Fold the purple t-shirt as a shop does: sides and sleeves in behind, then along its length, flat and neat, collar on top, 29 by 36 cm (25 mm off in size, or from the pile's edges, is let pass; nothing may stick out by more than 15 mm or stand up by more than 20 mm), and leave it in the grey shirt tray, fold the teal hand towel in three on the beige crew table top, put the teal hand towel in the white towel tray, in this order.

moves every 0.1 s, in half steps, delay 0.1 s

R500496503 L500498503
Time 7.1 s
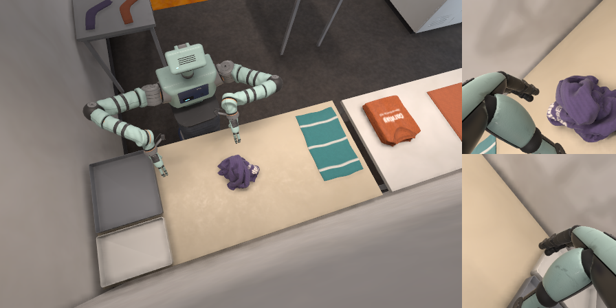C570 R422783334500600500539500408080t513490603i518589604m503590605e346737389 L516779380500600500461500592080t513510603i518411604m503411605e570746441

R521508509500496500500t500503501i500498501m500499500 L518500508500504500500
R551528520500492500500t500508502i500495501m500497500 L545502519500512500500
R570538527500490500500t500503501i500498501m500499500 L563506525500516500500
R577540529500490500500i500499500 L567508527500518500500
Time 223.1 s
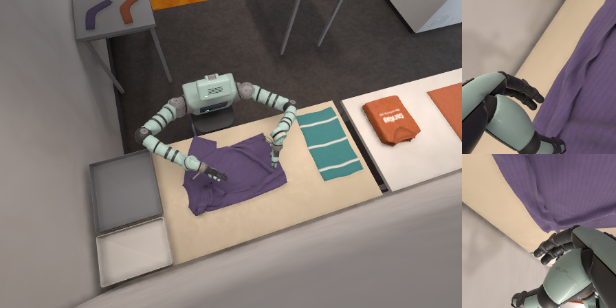C570 R499801314564482426565565540052t513507605i518572605m503572605e394775374 L576822355500600500496500600052t512493604i518428605m503428605e607803441

R458558439625578443500
R457572455622578443500
R459580474618578447500e513526484
R464578492610574453500e514524485
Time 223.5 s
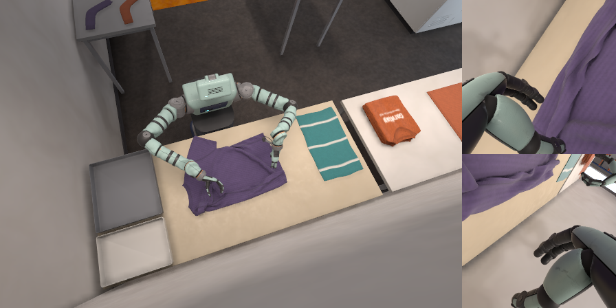C570 R488819303517549414598495517052t513507605i518572605m503572605e396779371 L576822355500600500496500600052t512493604i518428605m503428605e607803441

R470550502589566466500e514514488
R475516505565554481500e513506491
R482500513553542489500e516502491
R488494520550532491500e512506492
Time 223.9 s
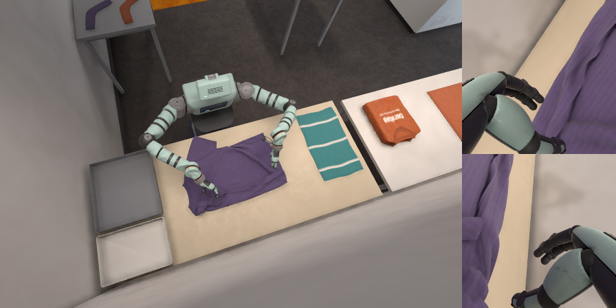C570 R482827304500587451592481466052t513507605i518572605m503572605e398781370 L576823355500600501496499600052t512493605i518428605m503428605e607803441

R493492529547524494500e510506494
R497494534543518495500e512506492
R500490534537514494500e513500494
R502490533533510495500e509504495
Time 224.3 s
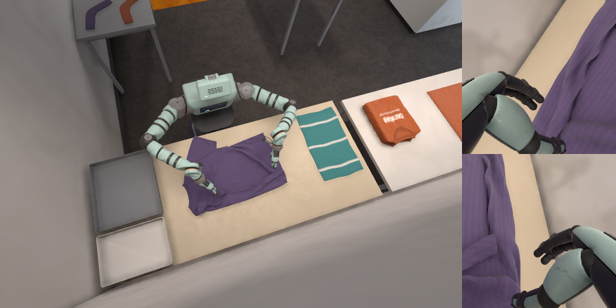C570 R481826313499599486584493447052t513507605i518572605m503572605e399781370 L576822355500600500496500600052t512493605i518428605m503428605e607803441

R502488530527506498500e509504495
R502492524520502499500
R500492516514502498500
R501492510
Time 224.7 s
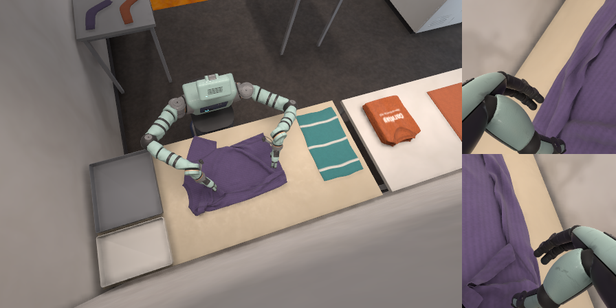C570 R482825317500600499583500444052t513507605i518572605m503572605e400781369 L576822355500600501496499600052t512493605i518428605m503428605e607803441

R500494506502500499500
hold
hold
R502524496t500501500i500499500m500499500
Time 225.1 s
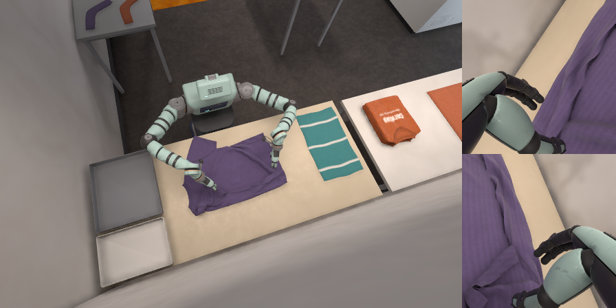C570 R482825318500600500583500444052t513507605i518572605m503572605e399781369 L576822355500600500496500600052t512493605i518428605m503428605e607803441

R506550492t500505500i500497500m500498500
R506556492t501517498i499490499m501494499
R503552492t500504500i500496500m500496500
R503546495t500506500i500495500m500496500
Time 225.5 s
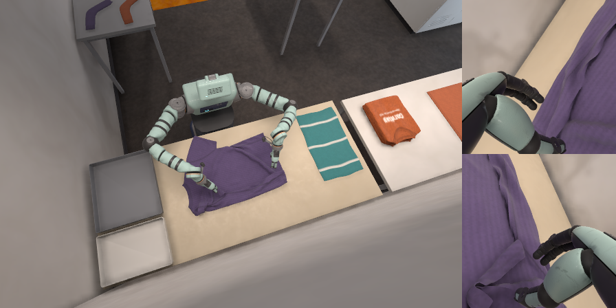C570 R483837316500600500583500444036t513517604i517565605m504567605e401787367 L576822355500600501496499600052t512493605i518428605m503428605e607803441

R502540499t499495500i500502500m500499500
R500536500
R500534503t500496500i500502500
R500532503
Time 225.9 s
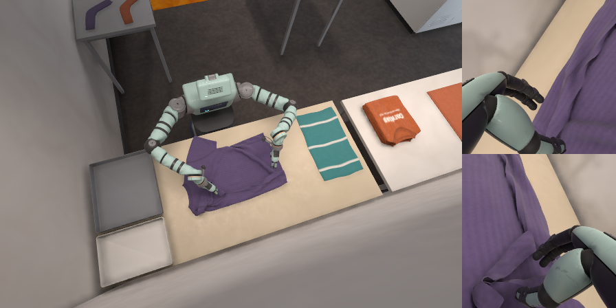C570 R484846315500600500583500444041t513513604i518566605m503566605e402791366 L576822355500600500496500600052t512493604i518428605m503428605e607803441

R498528501
R498520501
R500512503
R501504507
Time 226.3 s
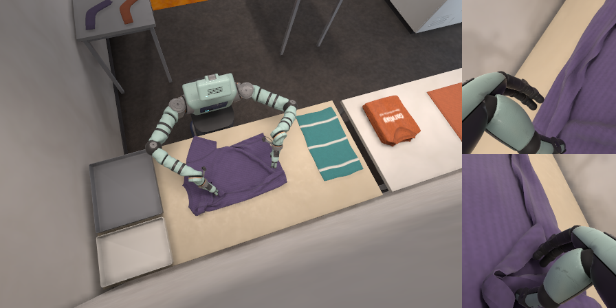C570 R484852315500600500583500444042t513512604i518567605m503566605e402794365 L576822355500600500496500600052t512493604i518428605m503428605e607803441

R500500513
R504498520
R506496526
R509496532
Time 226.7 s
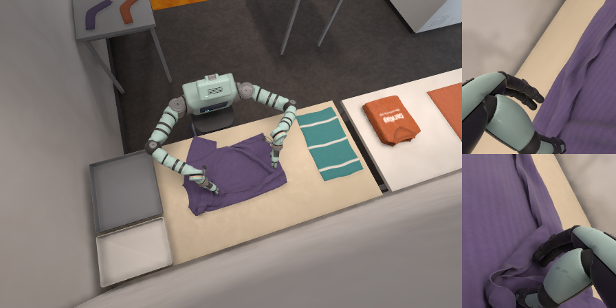C570 R485852319500600500583500444042t513512604i518567605m503566605e401793366 L576822355500600500496500600052t512493605i518428605m503428605e607803441

R510498536
R510498539e501490502
R508496540e501488502
R507496539
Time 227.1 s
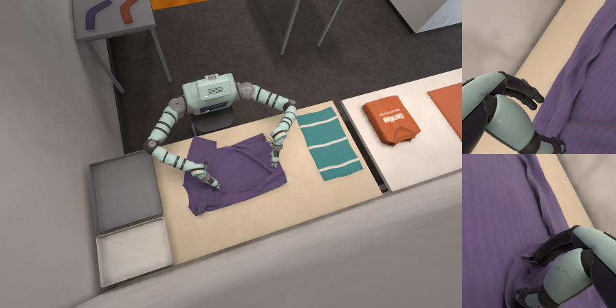C570 R487852327500600500583500444042t513512604i518567605m503566605e401790367 L576822355500600500496500600052t512493604i518428605m503428605e607803441

R504498536
R500498531
R498496528t500499500i500501500m500502500
R494488524500508500500
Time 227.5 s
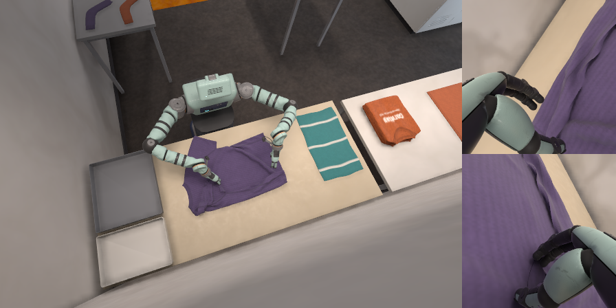C570 R487852334500600500583500444042t513512604i518567605m503567605e399789367 L576822355500600501496499600052t512493605i518428605m503428605e607803441

R489478518500518500500t500497500i500502500m500503500
R486464515500522500500t500498500i500502500
R485450513500522500500t500497500i500503500m500502500
R484438511500520500500m500502500
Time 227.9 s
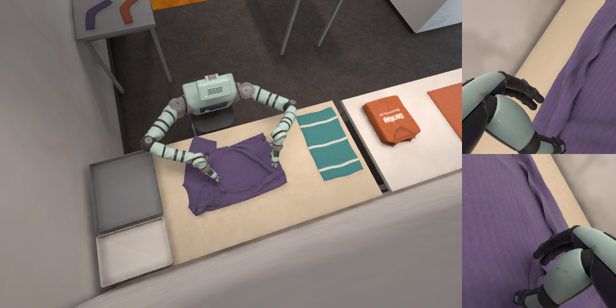C570 R485845337500600499573499432047t513510604i518569605m503569605e396784370 L576822355500600501496499600052t512493605i518428605m503428605e607803441

R481430511501520502500t500498500i500502500m500502500
R478424508501520502500t500498500i500502500m500502500
R478426505500520500500
R485454505500512500500
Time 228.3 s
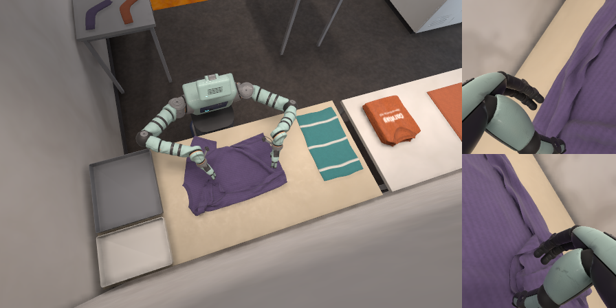C570 R480829338501600500562499421051t512507604i518572605m503571605e393777374 L576822355500600500496500600052t512493605i518428605m503428605e607803441

hold
R498496501
hold
R502500496t500501500i500499500m500499500
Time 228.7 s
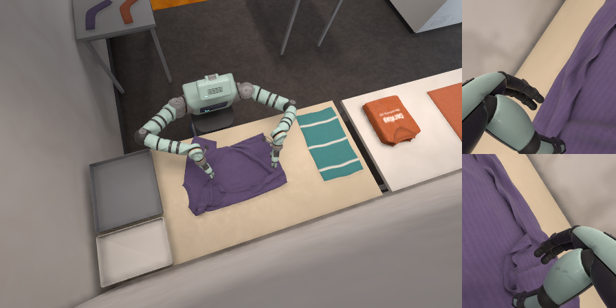C570 R480828338500600500561500420052t512507604i518572605m503572605e393776375 L576822355500600501496499600052t512493605i518428605m503428605e607803441

R511516467e527508482
R523534435t500502500i500498500m500498500
R525540428t500505500i500497500
R523540435t500502500i500498500
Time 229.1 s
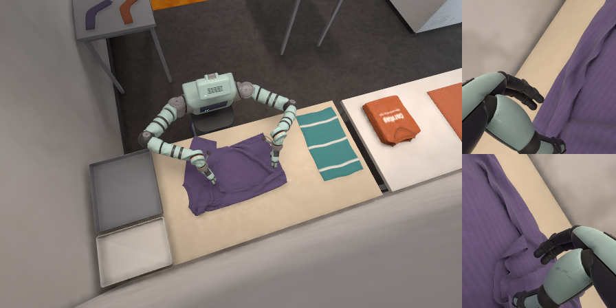C570 R485835325500600501561501421047t513510604i518569605m503570605e400780370 L576823355500600501496499600052t512493605i518428605m503428605e607803441

R518536450t500505500i500497500m500498500
R511536467t500499500i500499500m500499500
R507536481t500499500
R504536489i500501500
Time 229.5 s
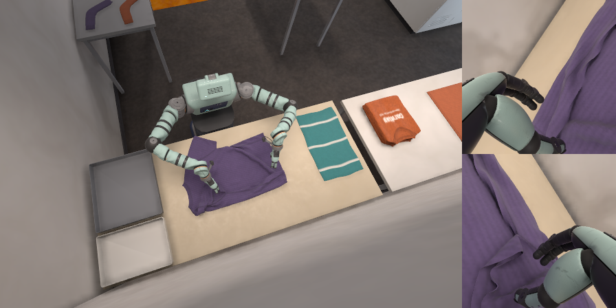C570 R487844318500600500561500421045t512511604i518568605m503569605e405785366 L576822355500600500496500600052t512493605i518428605m503428605e607802441

R502536493
R502536496
R502526499
R500518500
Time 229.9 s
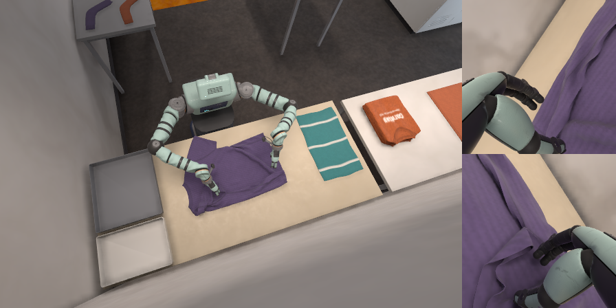C570 R488851316500600500561500421046t512510604i518569605m503569605e407790365 L576822355500600501496499600052t512493605i518428605m503428605e607803441

R503508503
R508500506
R516496513
R523496515e526494494
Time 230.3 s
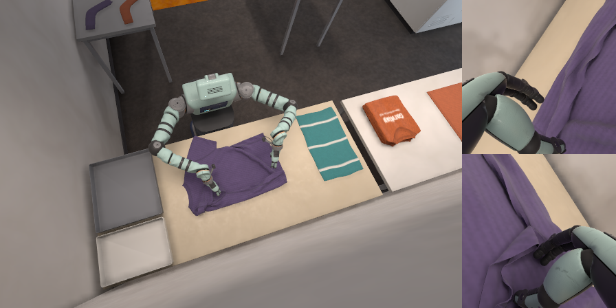C570 R491852318500600500561500421046t512510604i518569605m503569605e408791364 L576822355500600500496500600052t512493605i518428605m503428605e607802441

R530498517e529496494
R533498520
R535496523
R535496523
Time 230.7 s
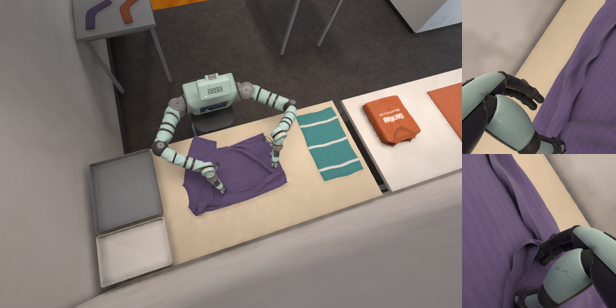C570 R498852322500600500561500421046t512510604i518569605m503569605e414790363 L576822355500600500496500600052t512493605i518428605m503428605e607803441

R535496523
R532498522
R528498523
R524496522
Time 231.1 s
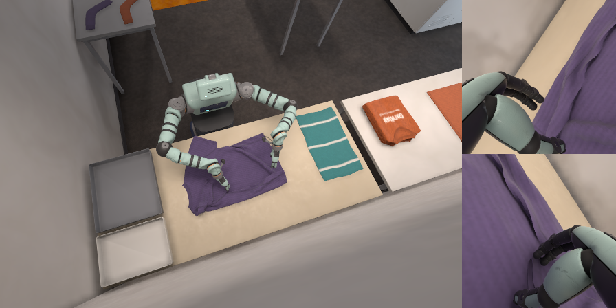C570 R506853327500600500561500420046t512510604i518569605m503569605e420789362 L576822355500600501496499600052t512493604i518428605m503428605e607803441

R514496517
R506496516t500499500i500501500m500501500
R494488518500502500500
R483476520500506500500t500498500i500501500
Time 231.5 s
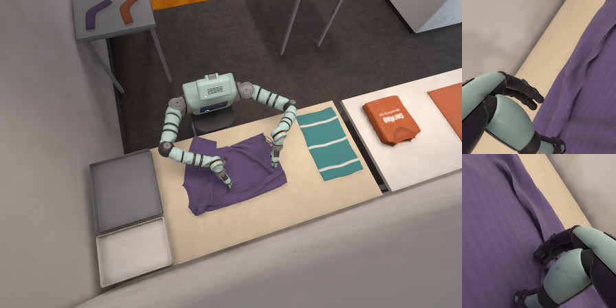C570 R506851330500600500560500420047t512510604i518569605m503570605e421788362 L576823355500600501496499600052t512493605i518428605m503428605e607803441

R470462526500506500500i500501500
R458450531500506500500t500498500i500502500m500502500
R449436536500506500500
R442428539501506502500t500498500i500502500e446452526
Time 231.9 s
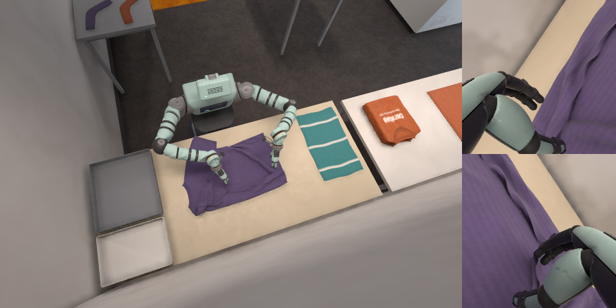C570 R497839337500600499556499417051t512508604i518571605m503571605e412781365 L576822355500600500496500600052t512493605i518428605m503428605e607803441

R434424540501504502500e438452535
R435426537503504500500
R459452522
R485482507501502502500
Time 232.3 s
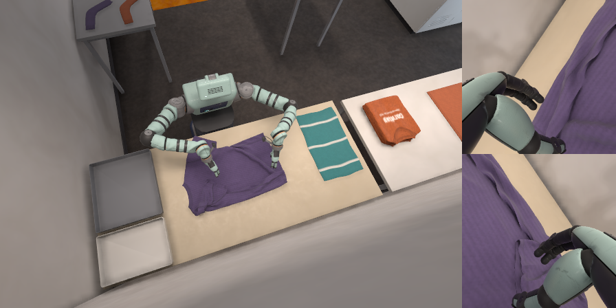C570 R486828343501600500554499416052t512507604i518572605m503571605e400773372 L576822355500600500496500600052t512493605i518428605m503428605e607803441

R498496501
hold
hold
B492502500
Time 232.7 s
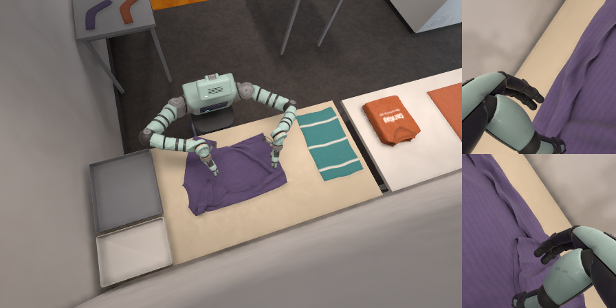C570 R486828343500600500553500415052t512507604i518572605m503571605e400773373 L576823355500600501496499600052t512493604i518428605m503428605e607803441

B479504499
B466506499
B456509499
B448510498
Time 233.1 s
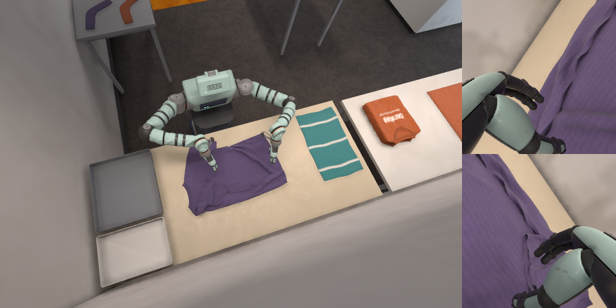C570 R484827357500600500553500415052t512507604i518572605m503571605e397772387 L574822368500600501497499600052t512493604i518428605m503428605e606802455

B444511498
B445511498
B450510498
B458508498
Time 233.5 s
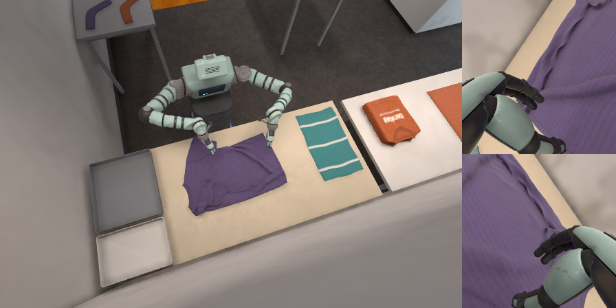C570 R480827382500600500552500415052t512507604i518572605m503571605e394773411 L571822393500600500497500600052t512493604i518428605m503428605e603803478

B469506499
B483503500
hold
hold
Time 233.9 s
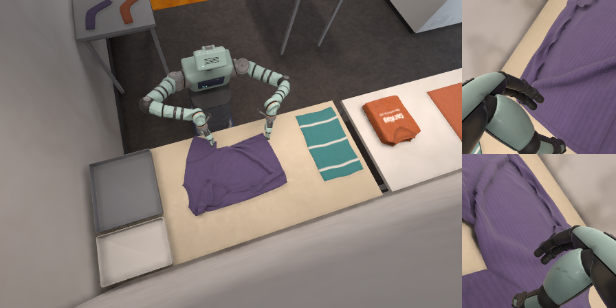C570 R479827390500600500552500415052t512507604i518572605m503571605e394773420 L569822401500600500497500600052t512493604i518428605m503428605e601803486

hold
hold
hold
hold
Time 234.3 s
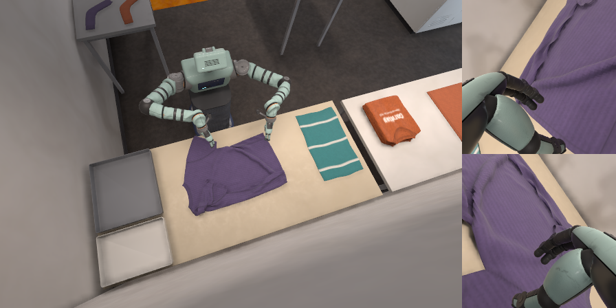C570 R479827390500600500552500415052t512507604i518572605m503571605e393772420 L569822401500600500497500600052t512493605i518428605m503428605e602803486

hold
hold
L498498501
R500498503e504498499 L498498504e496500498
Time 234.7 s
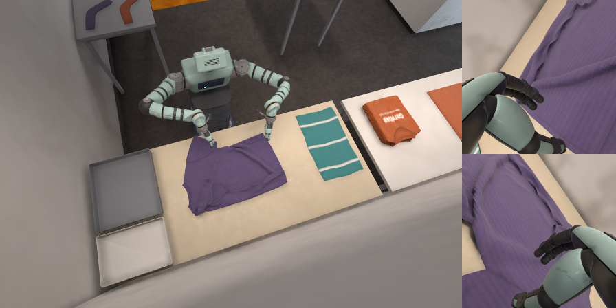C570 R479828389500600500552500415052t512507604i518572605m503571605e393773420 L569823400500600501497499600052t512493605i518428605m503428605e601803486

Re506490500 Le494494502
R497498503e506484500 L498498501e491488502
R497502503e508484501 Le490488503
Re511482501 Le490484506
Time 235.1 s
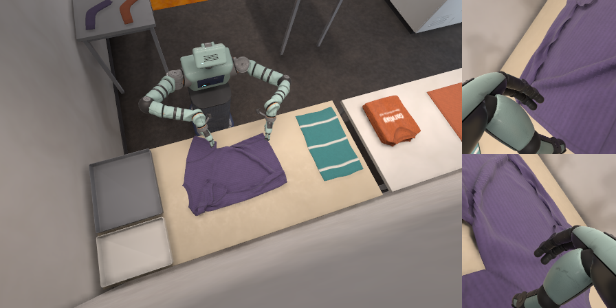C570 R479828390500600500552500415052t512507604i518572605m503571605e394769421 L569822401500600500497500600052t512493604i518428605m503428605e600800488

Re510480502 Le490482506
R498498501e510480502 Le490482506
Re510480502 Le487484506
Re511480504 L500496503e487482506
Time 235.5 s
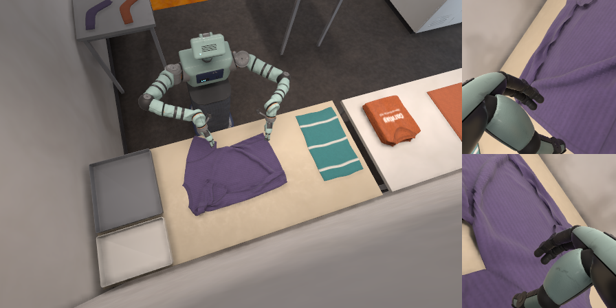C570 R479828389500600500552500415052t512507604i518572605m503571605e396763422 L569822400500600501498499600052t512493604i518428605m503428605e598795490

R500496503e510482502 Le488484505
Re508488501 Le490488503
Re506492500 L498496501e490492501
R498496501 Le494494500
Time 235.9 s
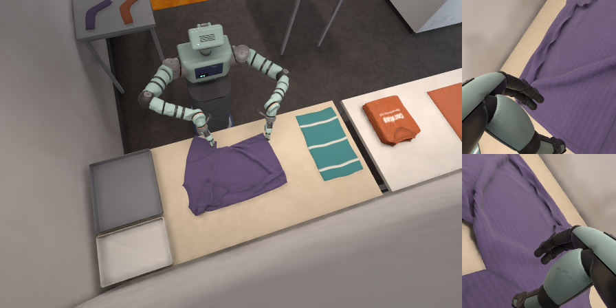C570 R479828390500600500552500415052t512507604i518572605m503571605e397760423 L569822401500600501497499600052t512493604i518428605m503428605e596791492

hold
hold
hold
hold
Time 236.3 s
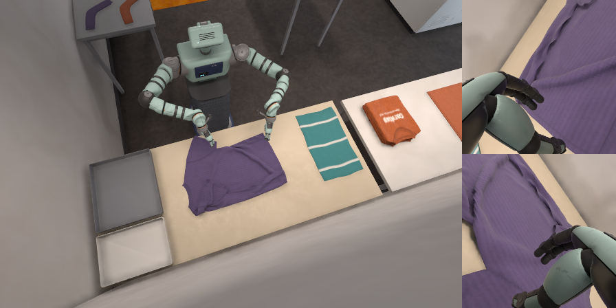C570 R479828389500600500552500415052t512507604i518572605m503571605e397760423 L569823401500600501497499600052t512493604i518428605m503428605e596791492

R495496504t500501500i500499500 L498494504m500501500
R478500514500506500500 L497502515500494500500
R461504525500512500500 L499510527500488500500i500501500
R454504529499512498500t501505500i500497500m500498500 L499512533499486498500
